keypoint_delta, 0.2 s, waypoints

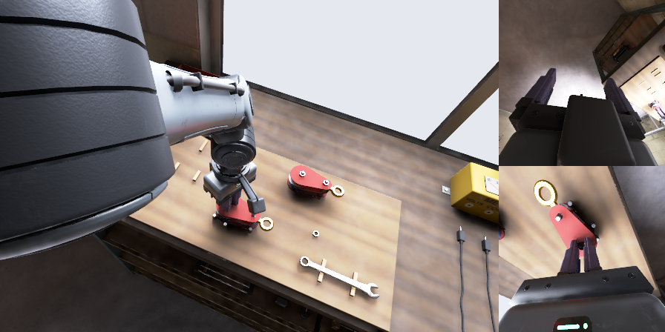R 4 556 292, 0 100 0, -74 0 -68, 13. L -654 283 581, 0 100 0, 100 0 5, 94. Camera 632, 7 82 57, 100 -9 0

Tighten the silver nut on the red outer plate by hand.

R500500500491500490509500510
